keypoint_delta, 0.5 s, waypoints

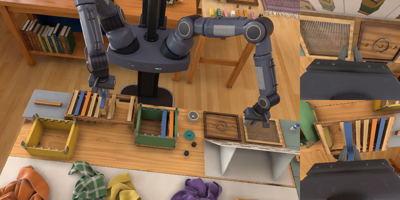R -163 924 669, 0 100 0, -100 0 9, 18. L 583 1062 608, 0 100 0, -100 0 9, 21. Camera 1122, 5 82 57, 100 -6 0

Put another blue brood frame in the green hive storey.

R593429458492500502510500501 L500500500491500501510500499
